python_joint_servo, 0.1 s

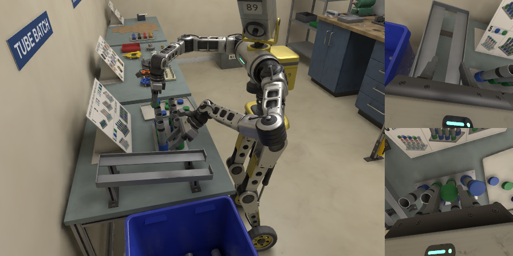R joints 91 19 -91 81 81 -84 58, 537 -57 1025, 21 1 -98, 6 -100 0, 40. L joints 66 70 -84 130 25 -66 78, 476 266 1000, 76 5 -65, 6 -100 0, 53. Torso joints 469. Base. Camera 482 1165 1665, -9 -83 -55, -99 13 -4
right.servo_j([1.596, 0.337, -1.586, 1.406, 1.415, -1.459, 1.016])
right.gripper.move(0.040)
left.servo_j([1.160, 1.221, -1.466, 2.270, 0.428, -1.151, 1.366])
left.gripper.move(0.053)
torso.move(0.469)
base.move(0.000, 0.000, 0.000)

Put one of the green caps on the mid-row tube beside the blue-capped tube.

right.servo_j([1.591, 0.339, -1.588, 1.410, 1.411, -1.455, 1.018])
right.gripper.move(0.031)
